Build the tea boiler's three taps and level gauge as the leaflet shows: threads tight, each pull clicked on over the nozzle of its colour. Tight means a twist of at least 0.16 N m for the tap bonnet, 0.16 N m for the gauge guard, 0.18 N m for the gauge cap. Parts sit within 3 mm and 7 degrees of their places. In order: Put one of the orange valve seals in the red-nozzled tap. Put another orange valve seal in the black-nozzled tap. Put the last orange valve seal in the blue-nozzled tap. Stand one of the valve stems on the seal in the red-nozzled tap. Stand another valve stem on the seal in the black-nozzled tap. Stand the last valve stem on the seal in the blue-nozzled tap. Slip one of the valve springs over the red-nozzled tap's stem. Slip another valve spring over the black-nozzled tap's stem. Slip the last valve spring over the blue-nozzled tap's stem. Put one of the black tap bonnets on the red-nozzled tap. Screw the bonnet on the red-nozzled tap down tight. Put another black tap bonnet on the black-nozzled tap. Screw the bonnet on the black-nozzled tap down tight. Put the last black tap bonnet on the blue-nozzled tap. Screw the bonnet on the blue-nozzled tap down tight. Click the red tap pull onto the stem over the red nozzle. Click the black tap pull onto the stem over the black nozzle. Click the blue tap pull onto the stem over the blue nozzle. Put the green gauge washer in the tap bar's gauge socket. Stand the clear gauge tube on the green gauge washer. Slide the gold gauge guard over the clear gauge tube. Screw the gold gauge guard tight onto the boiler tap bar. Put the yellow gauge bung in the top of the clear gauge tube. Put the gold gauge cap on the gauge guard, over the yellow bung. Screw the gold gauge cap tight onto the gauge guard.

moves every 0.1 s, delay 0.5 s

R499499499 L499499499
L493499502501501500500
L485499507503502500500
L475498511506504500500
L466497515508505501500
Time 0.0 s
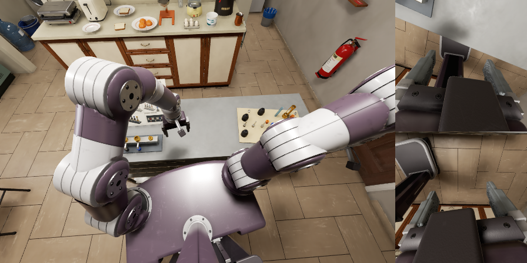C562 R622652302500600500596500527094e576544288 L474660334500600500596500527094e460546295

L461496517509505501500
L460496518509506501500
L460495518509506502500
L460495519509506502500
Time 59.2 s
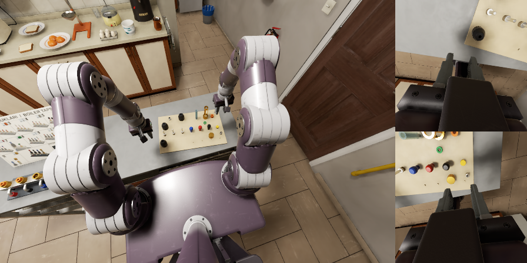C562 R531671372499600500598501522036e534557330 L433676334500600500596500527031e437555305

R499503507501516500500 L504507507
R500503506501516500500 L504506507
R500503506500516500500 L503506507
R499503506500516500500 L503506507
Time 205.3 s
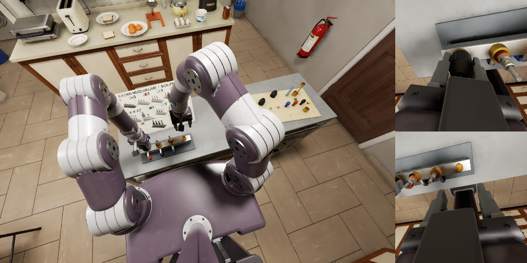C562 R481667345500600500596500528060e506553313 L424699329500600499600500492042e428573316

L501499499500513500500
L501500499500527500500
L501500499500534500500
L501499499500537500500
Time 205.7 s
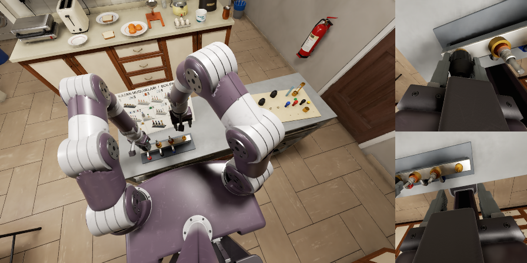C562 R480667345500600500596500528060e506553313 L424699329500600499597500478042e427573316

L501499499500537500500
L501499499500536500500
L501499499501536500500
L501499499501536500500
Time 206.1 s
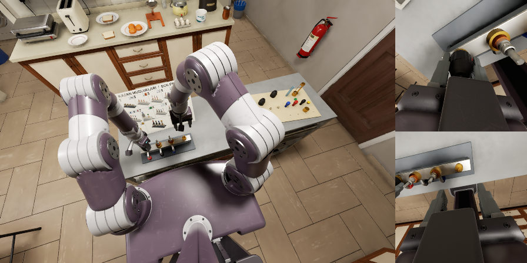C562 R481667345500600500596500528060e506553313 L424699329500600499588500452042e428573317

L501499499500536500500
L500499498500536500500
L500499499500536500500
L501500499500536500500
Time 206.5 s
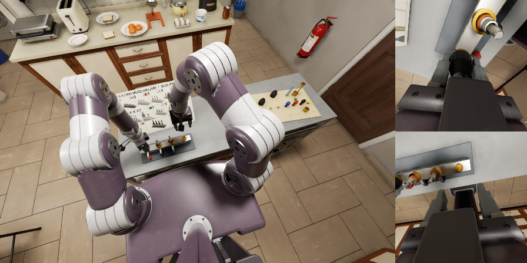C562 R481667345500600500596500528060e506553313 L424699329499600500549500413042e428573317

L501500499500536500497
L501500498500536500500
L500500498500535500500
L500499499500524500497
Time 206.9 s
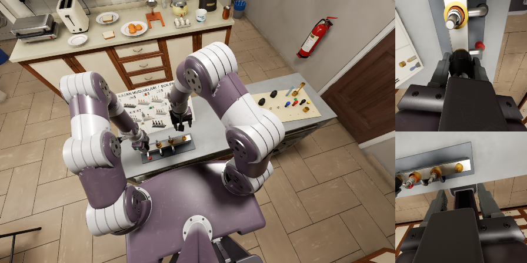C562 R481667345500600500596500528060e506553313 L424699328499600500495500400041e427572318

hold
hold
L501499499500500500522
hold
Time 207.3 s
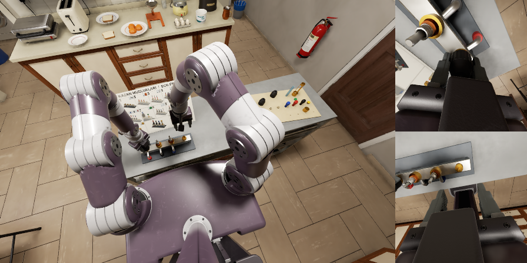C562 R481667345500600500596500528060e506553313 L424699328500600500443500418041e427572319

hold
hold
hold
L500500498
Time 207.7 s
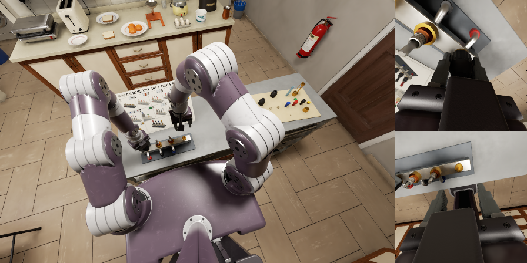C562 R481667345500600500596500528060e506553313 L424699328500600500432500427041e427572319

hold
hold
L501499499
hold
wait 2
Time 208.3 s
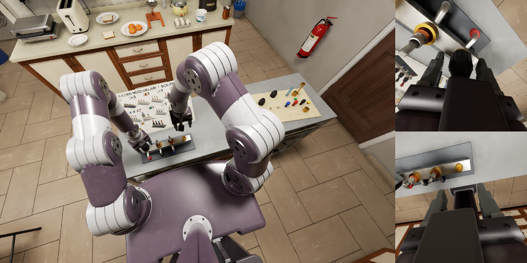C562 R481667345500600500596500528060e506553313 L424699328500600500431500427063e427572319

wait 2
L501499499500495500500
L501499499500483500500
L500500499500474500500
L500500499500470500500
L501499499500470500500
L501499498500470500500
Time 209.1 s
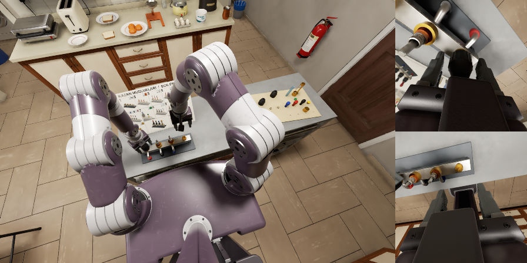C562 R481667345500600500596500528060e506553313 L424699328500600500432500426063e427572319

L501500498500470500500
L501500499500470500500
L501499499500470500500
L501499499500470500500
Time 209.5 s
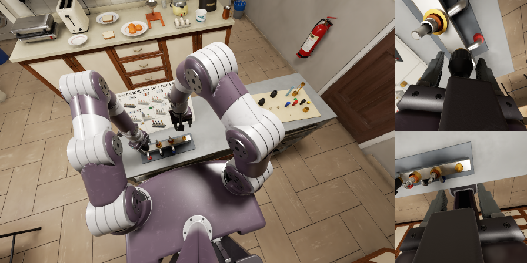C562 R481667345500600500596500528060e506553313 L424699329500600500466500406063e427572319

L500499499500470500500
L500499499500470500500
L500500499500470500500
L501500499500470500500
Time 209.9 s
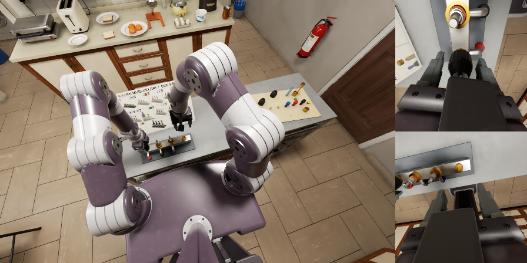C562 R481667345500600500596500528060e506553313 L424699328500600500512500401063e427572319

L501499499500470500500
L501499499500470500500
L501499499500470500500
L501499499500470500500
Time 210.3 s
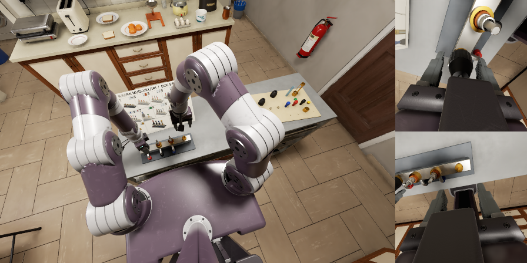C562 R481667345500600500596500528060e506553313 L424699328500600500555500417063e427572319

L500499499500470500500
L500499500500471500500
L501499500500471500500
L501499500499470500500
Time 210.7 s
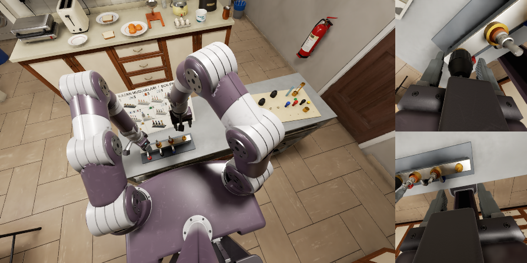C562 R481667345500600500596500528060e506553313 L424699328500600500587500450063e427573319

L500499499499470500500
L500499499500470500500
L501499499500470500500
L501499500500470500500
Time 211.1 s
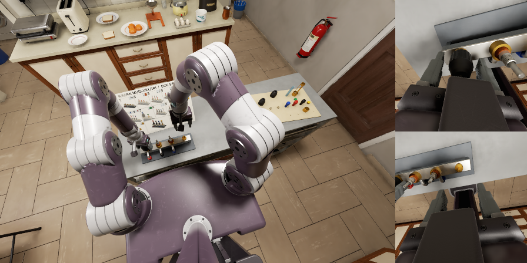C562 R481667345500600500596500528060e506553313 L424699329500600500600500494063e426572319

L501500500500471500500
L500500499500475500500
L500499499500487500500
hold
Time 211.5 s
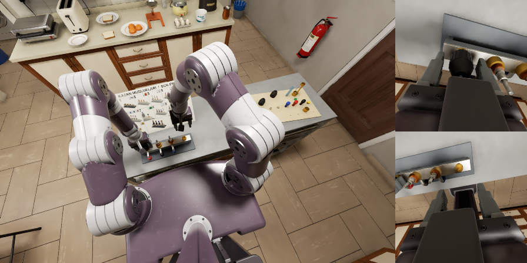C562 R481667345500600500596500528060e506553313 L424699328501600500592499540063e426572319

L501499499500500500500
hold
hold
hold
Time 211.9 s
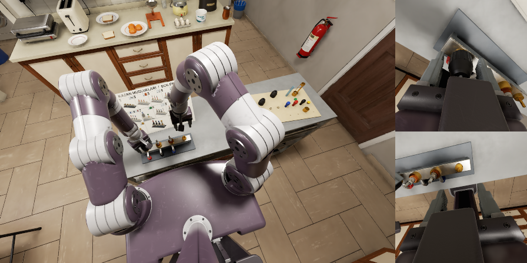C562 R481667345500600500596500528060e506553313 L424699328501600500569499572063e426573319

hold
L501499499500500500497
hold
L501500499500500500497
hold
L501499498500500501497
hold
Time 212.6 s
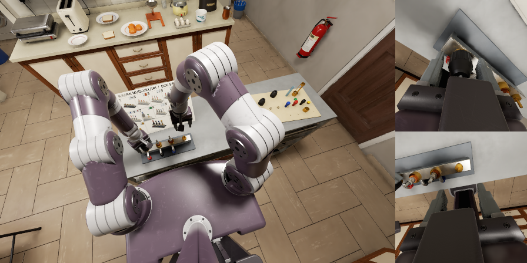C562 R481667345500600500596500528060e506553313 L424699329501600500568499573063e426572319

L501499499500500500497
hold
L500500498500500500497
hold
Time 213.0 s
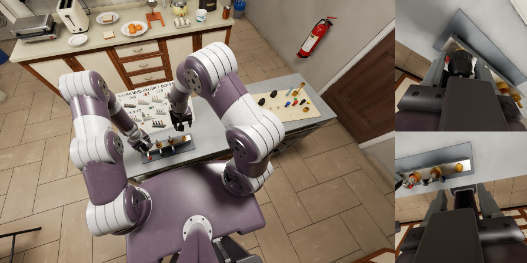C562 R481667345500600500596500528060e506553313 L424699329501600500568499573054e426573319

L501500499500500500497
hold
L501499499500500500497
hold
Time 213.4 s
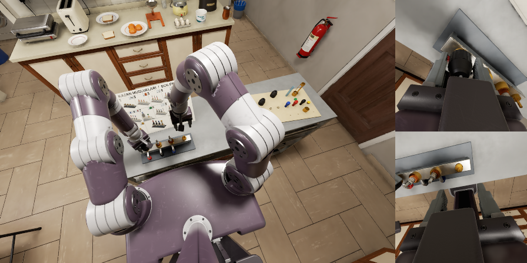C562 R481667345500600500596500528060e506553313 L424699329501600500568499573048e426572319

L501499499500500500497
hold
L501499499500500500497
hold
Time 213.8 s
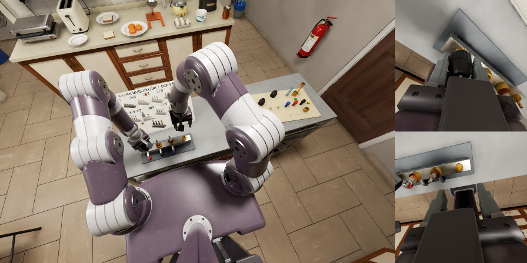C562 R481667345500600500596500528060e506553313 L424699329501600500568500573042e426573319

L501499499500500500497
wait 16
L501499499500506500500
L501499499500522500500
L501499499500534500500
L501499499500539500500
L501499499500540500500
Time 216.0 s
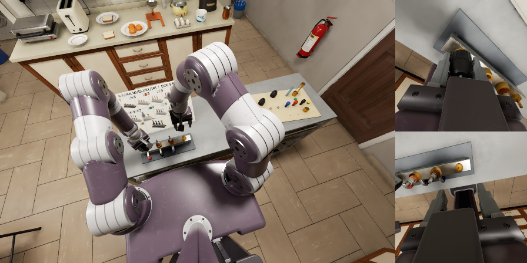C562 R481667345500600500596500528060e506553313 L424699329501600500568499573041e426572319

L501499499501539500500
L501499498501538500500
L501499498500538500500
L500499498500539500500
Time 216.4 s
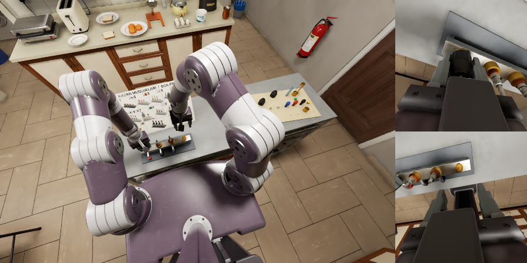C562 R481667345500600500596500528060e506553313 L424699329501600499590499544041e426572319

L500499498500539500500
L500499498500538500500
L501499499500538500500
L501499499500539500500
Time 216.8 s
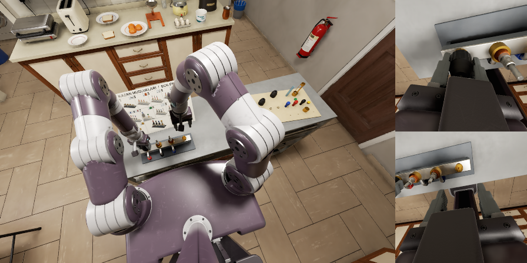C562 R481667344500600500596500528060e506553313 L424699328500600499599500485041e426573319

L501499499500539500500
L500499499500538500500
L500499500500538500500
L500499500500539500500
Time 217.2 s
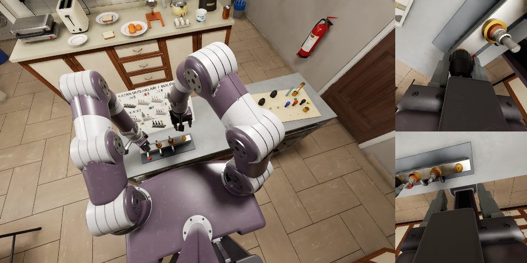C562 R480667344500600500596500528060e506552313 L424699328500600500573500432041e426573319

L500499500501539500500
L500499499501538500500
L500499499500538500500
L500499499500538500500
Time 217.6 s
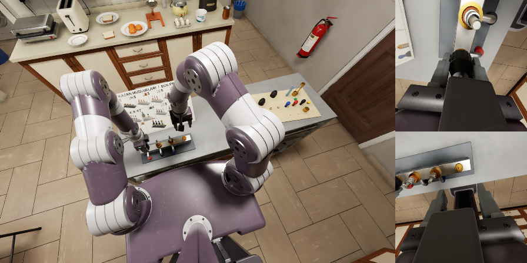C562 R481667344500600500596500528060e506552313 L424699329500600500522500402041e427573319

L500499499501532500500
L500499499501517500500
hold
hold
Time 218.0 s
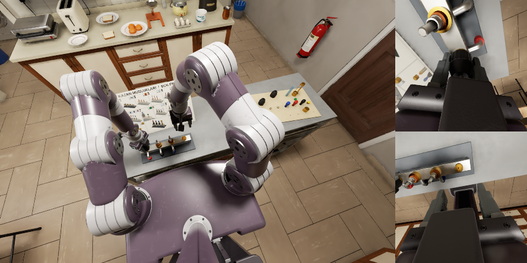C562 R481667345500600500596500528060e506553313 L424699328500600500463500407041e427573319

L500500499500500500522
hold
L501499499
hold
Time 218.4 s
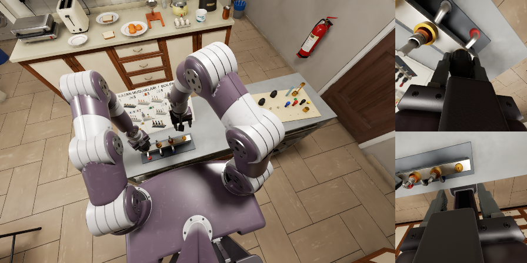C562 R480667345500600500596500528060e506553313 L424699328500600500431500427041e426573319

hold
hold
hold
hold
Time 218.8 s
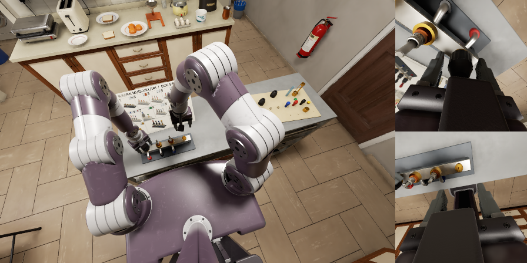C562 R481667345500600500596500528060e506553313 L424699328500600500431500428063e427573319

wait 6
L500500498500495500500
L500500498500483500500
L501499499500474500500
L501499499500470500500
L501500498500470500500
L501499499500470500500
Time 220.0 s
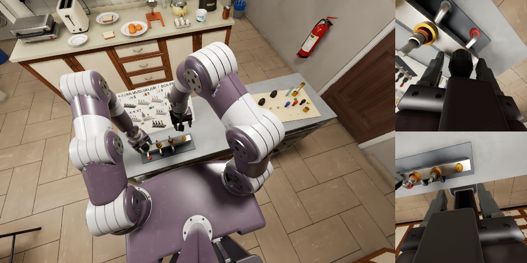C562 R481667345500600500596500528060e506553313 L424699329500600500432500427063e427573319

L501499499500470500500
L501500499500470500500
L500499499500470500500
L500499499500470500500
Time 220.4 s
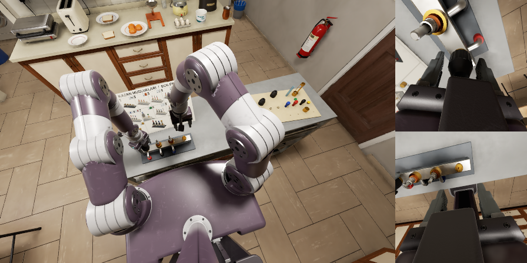C562 R481667345500600500596500528060e506553313 L424699328500600500465500406063e426573319

L501500498500470500500
L501500498500470500500
L501499499500470500500
L501499499500470500500
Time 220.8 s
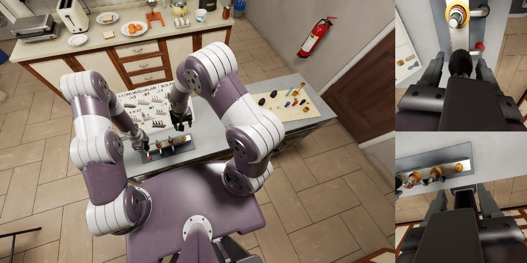C562 R481667345500600500596500528060e506553313 L424699329500600500511500401063e427573319

L501499499500470500500
L501499499500470500500
L501500499500471500500
L501500499500471500500
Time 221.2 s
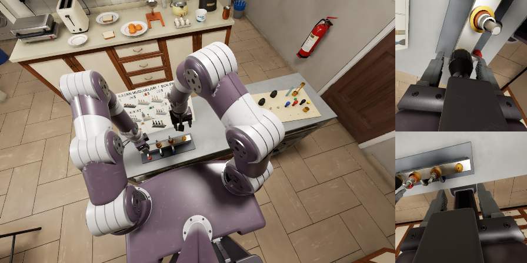C562 R481667345500600500596500528060e506553313 L424699328500600500555500416063e426573319

L500499499500470500500
L500499499500470500500
L501499499500470500500
L501499499500470500500
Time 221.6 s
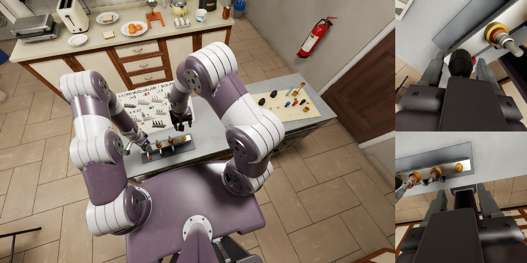C562 R481667345500600500596500528060e506553313 L424699329500600500587500450063e427573319

L500499499500470500500
L500499499500470500500
L501499499500470500500
L501499499500471500500
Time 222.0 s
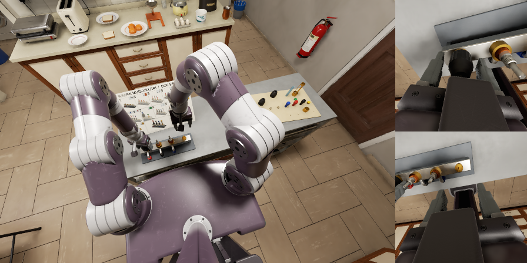C562 R481667345500600500596500528060e506553313 L424699328500600500600500494063e426573319

L501499499500471500500
L501499499500475500500
L500500499500487500500
hold
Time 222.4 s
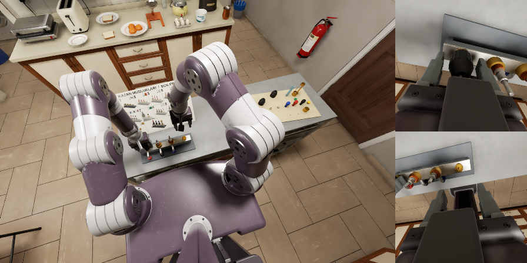C562 R481667345500600500596500528060e506553313 L424699328500600500592500540063e426573319

L501499500
hold
L501499499500500500500
hold
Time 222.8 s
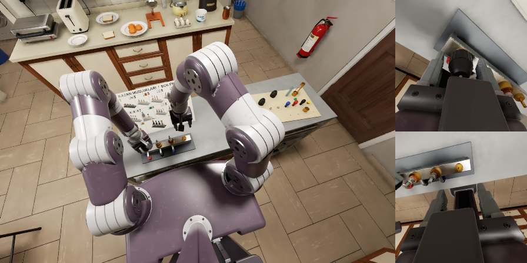C562 R481667345500600500596500528060e506553313 L424699328500600500569500572063e426573319

hold
L501500499500500500497
hold
L501499499500500500497
hold
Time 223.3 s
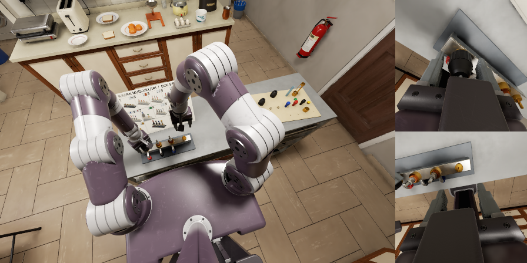C562 R481667345500600500596500528060e506553313 L424699329500600500569500573063e426573319

L500499498500500500497
hold
L501500499500500500497
hold
L501499499500500500497
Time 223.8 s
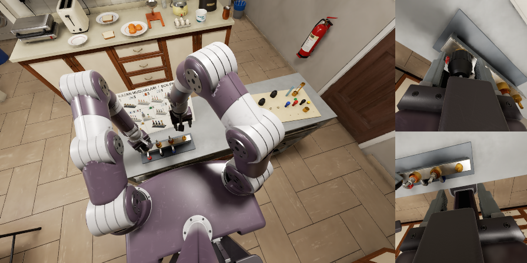C562 R481667345500600500596500528060e506553313 L424699329501600500569500573057e426573319

hold
L501500498500500500497
hold
L500499499501500500497
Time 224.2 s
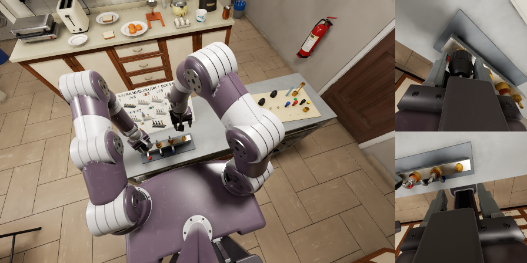C562 R481667345500600500596500528060e506553313 L424699329501600500568500573051e426573319

hold
L501499499500500500497
hold
L501500499500500500497
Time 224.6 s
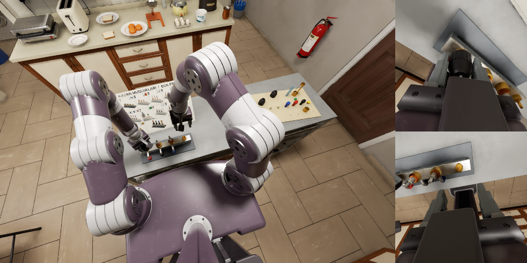C562 R481667345500600500596500528060e506553313 L424699329501600500568500573045e426573319

hold
hold
L501499499
hold
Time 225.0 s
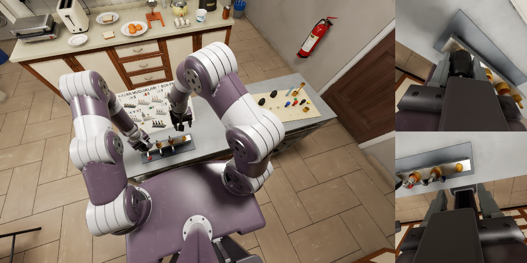C562 R481667345500600500596500528060e506553313 L424699329501600500569500573041e426573319

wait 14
L501499499500507500500
L501499499500522500500
L501499499501534500500
L501499499501538500500
L501499499500539500500
L501499499500539500500
L501499498501539500500
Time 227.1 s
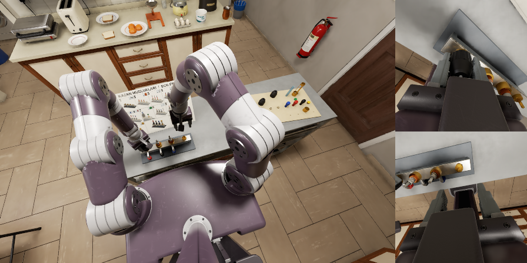C562 R481667345500600500596500528060e506553313 L424699329501600500572500570041e426573319

L501499498501539500500
L501499499500538500500
L501499499500538500500
L501499499500539500500
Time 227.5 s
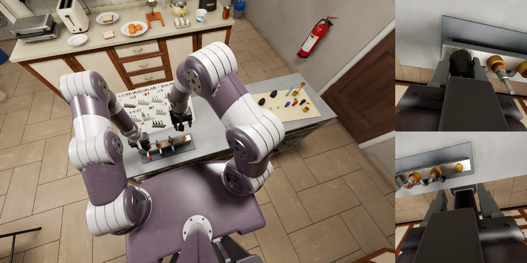C562 R481667345500600500596500528060e506553313 L424699329501600500598500522041e426573319

L501499499500539500500
L500499499500538500500
L500499500500538500500
L499499500500539500500
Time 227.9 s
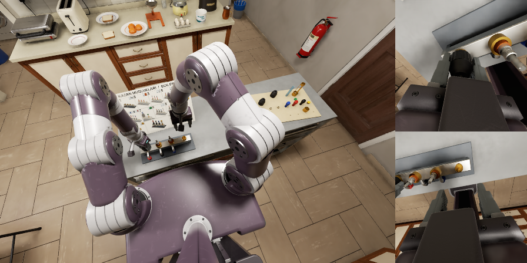C562 R481667344500600500596500528060e506552313 L424699329500600500593500463041e427573319

L499499500500539500500
L499498501500538500500
L500498501500538500500
L500498501500539500500
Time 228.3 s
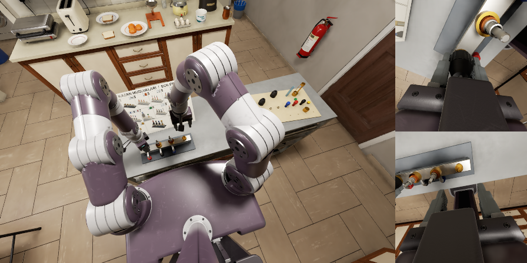C562 R481667344500600500596500528060e506552313 L424699328500600500556500417041e427573319

L500498501500539500500
L500498500500538500500
L500498500501532500500
L500498500501517500500
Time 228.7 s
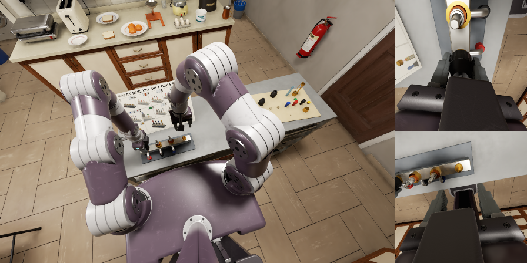C562 R480667344500600500596500528060e506553313 L424699328500600500499500400041e426573319

hold
hold
L501499499500500500522
hold
